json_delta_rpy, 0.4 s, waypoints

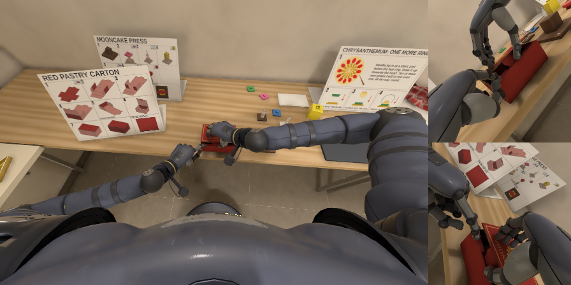R 430 -3 86, 20 22 -96, 64 71 29, 47, tips 15 16 125, 21 78 126, 4 78 125, -12 78 122, -27 80 110. L 375 84 40, 37 -25 -89, -75 48 -45, 0, tips 32 -78 95, 29 -109 122, 5 -40 64, -10 -38 59, -22 -38 55. Base. Camera 115 0 615, 50 0 -87, 0 -100 0

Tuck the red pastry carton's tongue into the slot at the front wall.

{"right": {"position": {"x": -0.1, "y": -1.5, "z": -2.4}, "rotation": {"roll": -1.3, "pitch": 1.3, "yaw": 3.3}, "grip": 0.48, "thumb": {"thumb_x": -0.8, "thumb_y": 0.1, "thumb_z": -0.2}, "index": {"index_x": -1.0, "index_y": -1.0, "index_z": -1.0}, "middle": {"middle_x": 0.0, "middle_y": 0.7, "middle_z": -0.1}, "ring": {"ring_x": 0.0, "ring_y": -0.1, "ring_z": 0.0}, "little": {"little_x": -0.1, "little_y": 0.1, "little_z": 0.0}}, "left": {"position": {"x": 0.6, "y": 2.3, "z": -7.2}, "rotation": {"roll": 1.2, "pitch": 1.4, "yaw": 0.4}, "thumb": {"thumb_x": -0.1, "thumb_y": 0.0, "thumb_z": 0.0}, "index": {"index_x": -1.8, "index_y": 12.8, "index_z": 3.3}, "middle": {"middle_x": 0.0, "middle_y": -0.1, "middle_z": 0.6}, "ring": {"ring_x": 0.3, "ring_y": 0.1, "ring_z": 0.4}, "little": {"little_x": 0.4, "little_y": 0.4, "little_z": -0.2}}, "base": {"forward": 0.1, "left": 0.0, "turn_left": 0.0}}
